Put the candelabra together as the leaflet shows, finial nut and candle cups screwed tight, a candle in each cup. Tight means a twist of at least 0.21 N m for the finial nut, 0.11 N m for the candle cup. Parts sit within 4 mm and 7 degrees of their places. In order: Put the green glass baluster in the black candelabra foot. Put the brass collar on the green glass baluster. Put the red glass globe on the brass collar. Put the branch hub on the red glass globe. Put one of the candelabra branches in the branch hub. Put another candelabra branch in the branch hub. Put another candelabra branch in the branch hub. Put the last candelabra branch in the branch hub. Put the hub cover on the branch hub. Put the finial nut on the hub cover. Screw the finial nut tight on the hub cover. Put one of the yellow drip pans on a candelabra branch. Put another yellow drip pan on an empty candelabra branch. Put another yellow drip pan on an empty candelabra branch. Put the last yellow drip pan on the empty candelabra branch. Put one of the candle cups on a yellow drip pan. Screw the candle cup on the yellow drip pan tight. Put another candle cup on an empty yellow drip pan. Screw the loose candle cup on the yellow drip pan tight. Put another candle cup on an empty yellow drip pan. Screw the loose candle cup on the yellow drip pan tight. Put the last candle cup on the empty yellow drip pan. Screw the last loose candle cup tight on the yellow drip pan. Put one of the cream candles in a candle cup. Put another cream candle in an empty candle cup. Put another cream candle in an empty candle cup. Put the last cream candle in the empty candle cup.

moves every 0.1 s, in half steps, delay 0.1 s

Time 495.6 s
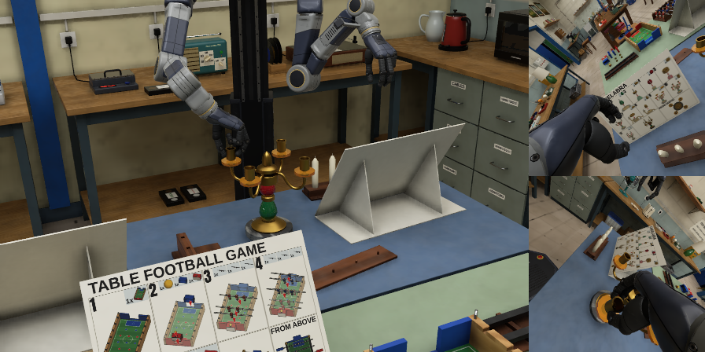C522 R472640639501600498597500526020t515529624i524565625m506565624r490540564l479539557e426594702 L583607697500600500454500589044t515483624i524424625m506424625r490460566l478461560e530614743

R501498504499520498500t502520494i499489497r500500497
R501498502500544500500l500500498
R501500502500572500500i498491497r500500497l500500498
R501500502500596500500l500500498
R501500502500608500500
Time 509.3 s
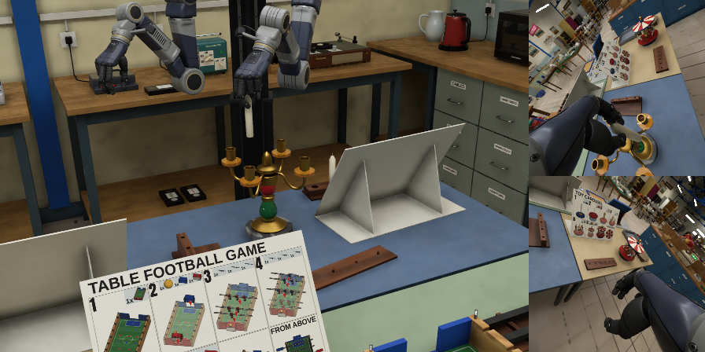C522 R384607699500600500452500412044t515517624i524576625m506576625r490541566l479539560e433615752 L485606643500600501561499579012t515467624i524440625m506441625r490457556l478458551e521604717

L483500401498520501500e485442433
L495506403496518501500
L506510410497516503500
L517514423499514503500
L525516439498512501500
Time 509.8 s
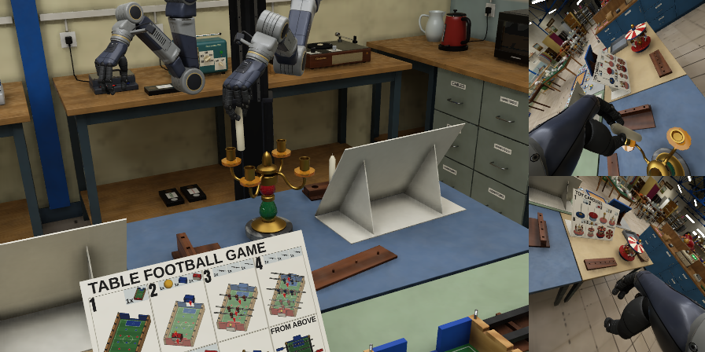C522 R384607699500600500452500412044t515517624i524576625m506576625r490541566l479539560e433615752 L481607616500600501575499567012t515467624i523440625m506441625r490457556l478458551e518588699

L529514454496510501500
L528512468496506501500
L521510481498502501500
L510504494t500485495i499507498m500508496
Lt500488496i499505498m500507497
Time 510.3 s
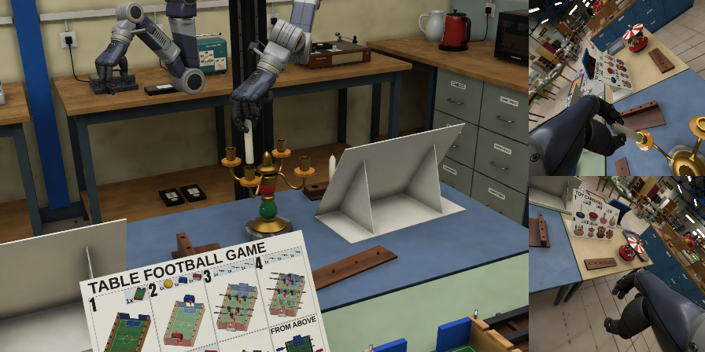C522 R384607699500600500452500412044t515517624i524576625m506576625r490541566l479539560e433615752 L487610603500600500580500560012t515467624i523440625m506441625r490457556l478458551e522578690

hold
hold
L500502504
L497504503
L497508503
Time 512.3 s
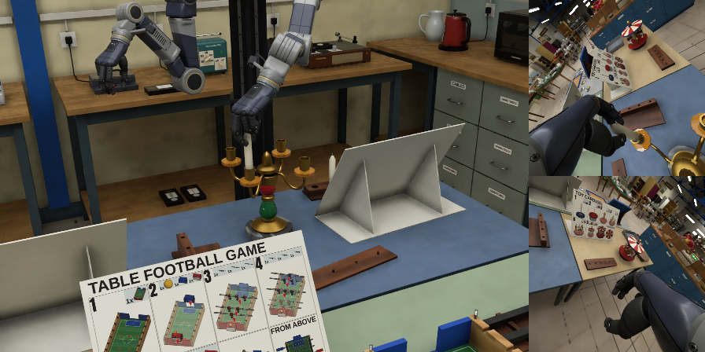C522 R384607699500600500452500412044t515517624i524576625m506576625r490541566l479539560e433615752 L486619603500600500580500560012t515468624i523440625m506441625r490457556l478458551e522580691

Lt499489497i499505499m500506497
Lt500495499i500502500m500503499
Lt500501500i500499500m500499500
Lt500502500i500498500m500498500
Lt500503500i500497500m500497500
Lt500503500i500496500m500496500
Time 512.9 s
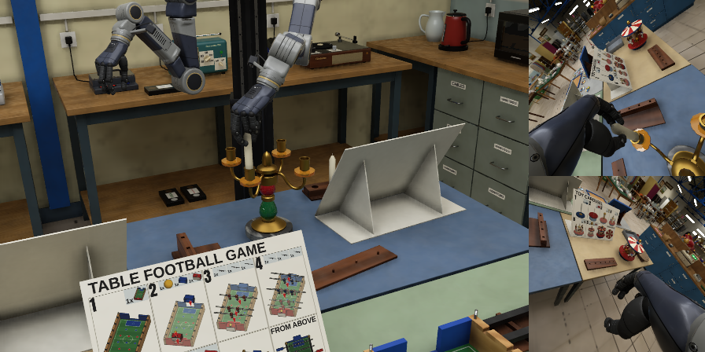C522 R384607699500600500452500412044t515517624i524576625m506576625r490541566l479539560e433615752 L486619603500600500580500560015t515469624i524439625m506440625r490457556l478458551e522580691

Lt500509500i500490500m500489500r500501502l500501501
R501498504 Li500491500m500489500r500502506l501502505
Lr500501504l500502504
Li500497500r501503504l501502504
Lt500501500r501502504l501501504
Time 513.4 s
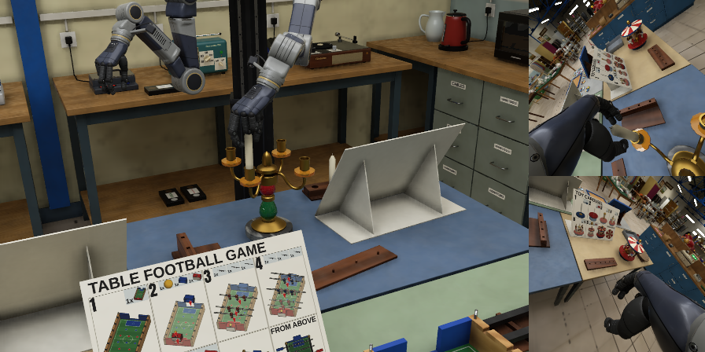C522 R384607699500600500452500412044t515517624i524576625m506576625r490541566l479539560e433615752 L486619603500600500580500560036t515478624i524428625m506427625r490459560l478460554e522580692

L501480502l501500504
L501456502r500500502
L490448525500498500500r499500502
L476458559500494500500l500500501
L478470586500490500500r500499501
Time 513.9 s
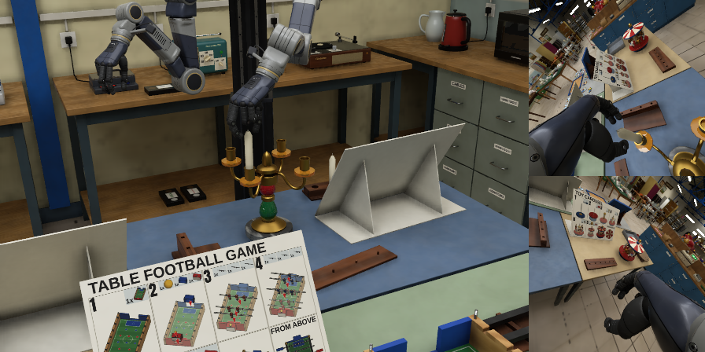C522 R384607699500600500452500412044t515517624i524576625m506576625r490541566l479539560e433615752 L486613603500600500579500561038t515479624i524427625m506426625r491461564l479461559e521580692

L491478602500488500500r500499501
L508488609502488499500
L521494608502488499500
L532500604502488499500
L539504601503488501500
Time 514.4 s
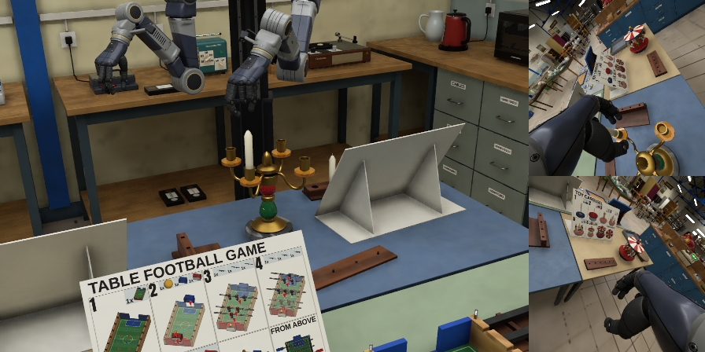C522 R384607699500600500452500412044t515517624i524576625m506576625r490541566l479539560e433615752 L484606631500600499572501569038t515479624i524427625m506426625r490460566l479461560e520598709

L546508600503488501500
L551512598502488499500
L555516597502488499500
L558520593502486499500
L562526587502488499500
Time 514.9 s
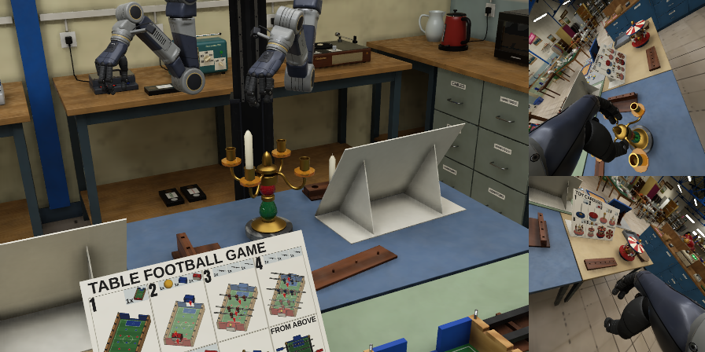C522 R384607699500600500452500412044t515517624i524576625m506576625r490541566l479539560e433615752 L496609657499600499563501577038t515479624i524427625m506426625r490460566l479461560e527611730

L566530582502488499500
L567536579502488499500
L568542576502488499500
L569548572502488499500
L570552565502490499500
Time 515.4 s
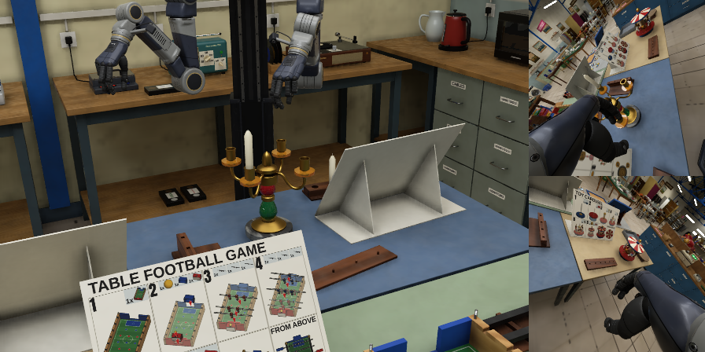C522 R384607699500600500452500412044t515517624i524576625m506576625r490541566l479539560e433615752 L512616677500600499555501584038t515479624i524427625m506426625r490460566l479461560e538615759

L569558557500490500500e523468615
L570564548500490500500e517462605
L569570540500490500500
L567576530500490500500
L561578519500492500500
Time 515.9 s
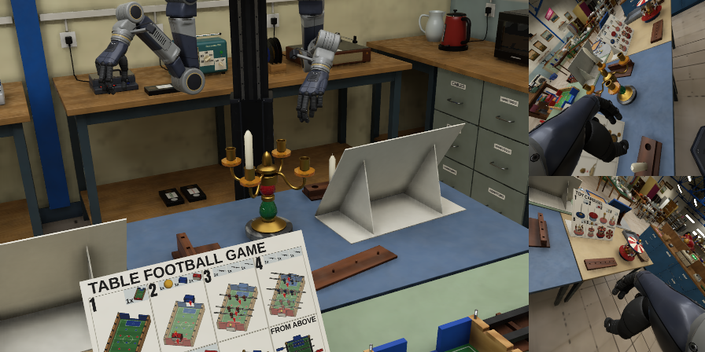C522 R384607699500600500452500412044t515517624i524576625m506576625r490541566l479539560e432615751 L532634694500600499545501589038t515479624i524427625m506426625r490460566l479461560e542606789

L556576511499494498500
L547570505499494498500
L537560501
L526548496500498500500
L519536495500498500500
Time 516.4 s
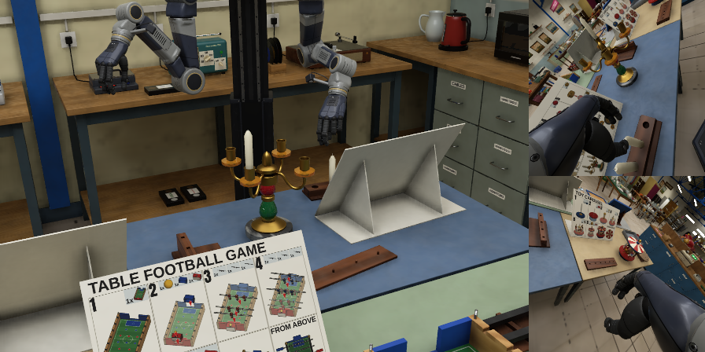C522 R384607699500600500452500412044t515517624i524576625m506576625r490541566l479539560e432615751 L546653696500600500540500592038t515479624i524427625m506426625r490460566l479461560e541604794

L512522498
L504508499
hold
hold
L503518503
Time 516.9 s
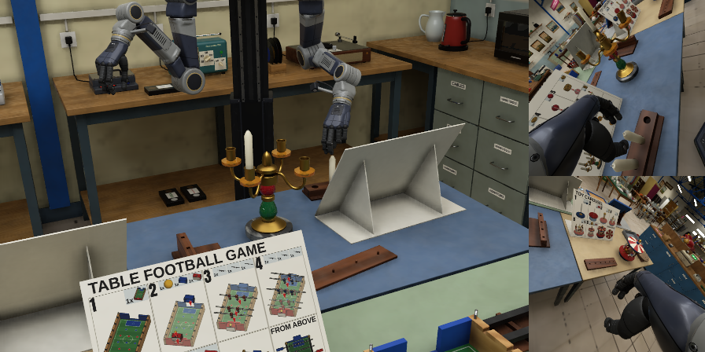C522 R384607699500600500452500412044t515517624i524576625m506576625r490541566l479539560e432615751 L549660695500600500539500592038t515479624i524427625m506426625r490460566l479461560e541605792

L508538505
L506544504
L503540503
L501534502
L501524502
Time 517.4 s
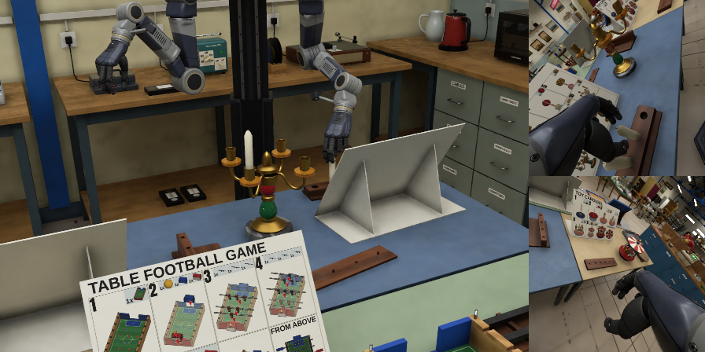C522 R384607699500600500452500412044t515517624i524576625m506576625r490541566l479539560e432615751 L550668695500600500539500592038t515479624i524427625m506426625r490460566l479461560e541605791

L501512502
hold
hold
hold
L498498501t500492500i500508500m500509500
L499498498t500488500i500512500m500512500
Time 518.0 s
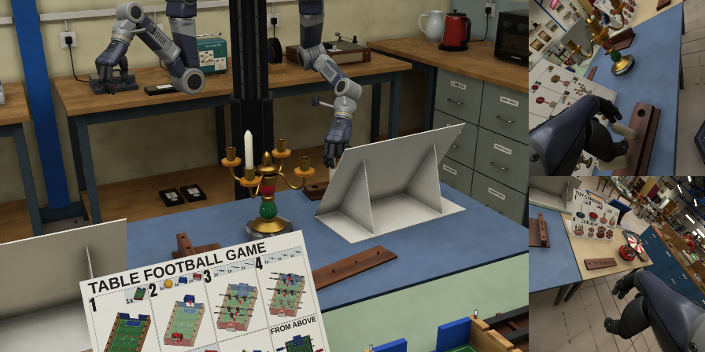C522 R384607699500600500452500412044t515517624i524576625m506576625r490541566l479539560e432615751 L550672695500600500539500592038t515479624i524427625m506426625r490460566l479461560e541606790

Lt500489500i500512500m500512500
Lt500494500i500505500m500506500
Li500504500m500504500
Lt501495498i499503499m500503498r500500499l500500499
Lt501488496i499506498m500506497r500500497l500500497
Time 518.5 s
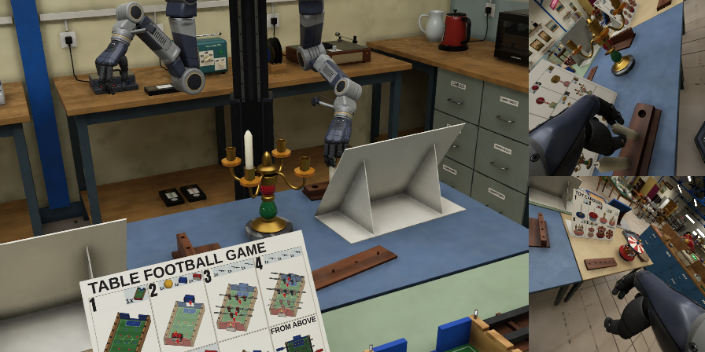C522 R384607699500600500452500412044t515517624i524576625m506576625r490541566l479539560e432615751 L550672695500600500539500592015t515469625i524439626m506439626r490460566l479461560e541606790

Lt502481493i498509497m500508496l501500497
Lr500500497
L499494503i498510497m500509496r500500497l501499498
L499476503l501500498
L500452500m499509496r500500497l500500498
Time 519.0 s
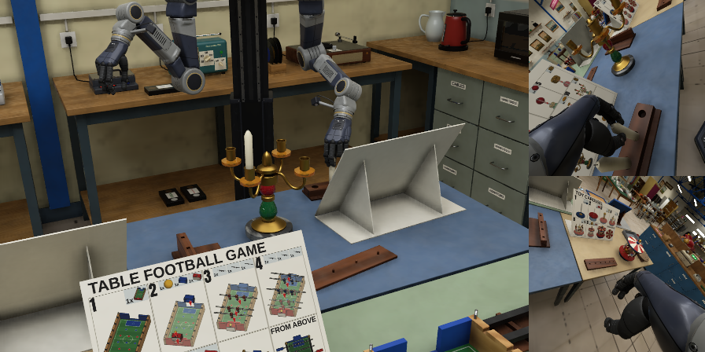C522 R384607699500600500452500412044t515517624i524576625m506576625r490541566l479539560e432615751 L550671695500600500539500592012t515467623i523439625m506440625r490460562l479460556e541606790

L500428500502498499500l500500498
L499412496502496499500r500499497l500500498
L493408481500492500500
L486408465500486500500t501483494r500499498l500499498
L480414450500482500500
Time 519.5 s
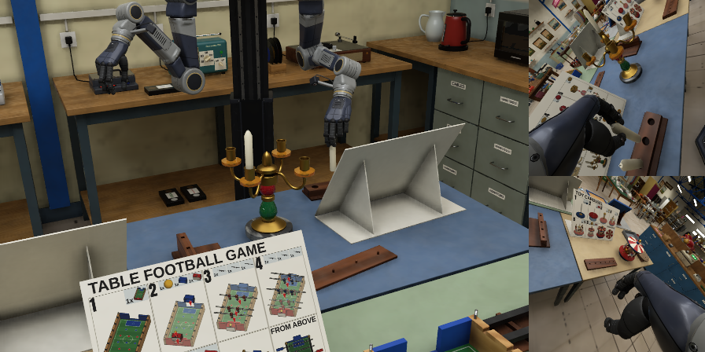C522 R384607699500600500452500412044t515517624i524576625m506576625r490541566l479539560e432615751 L550654694500600500537500593012t515467624i523440626m506441625r490460558l479460553e540606790

L479424440500482500500
L476432432500480500500i499510496r499499499l500499499
L472436427500478500500
L470442424500478500500
L471446421500480500500r500498499
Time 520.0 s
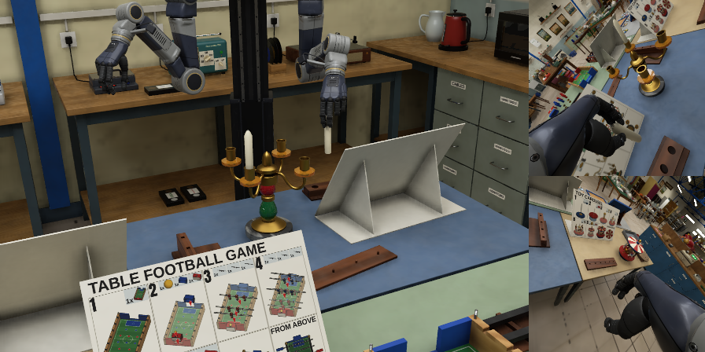C522 R384607699500600500452500412044t515517624i524576625m506576625r490541566l479539560e432615751 L543631676500600500518500598011t515467624i524440625m506441625r490458556l478459551e538614769

L470450417500480500500
L469454415500478500500
L468458414498476501500
L468460414498476501500
L468462412499476498500
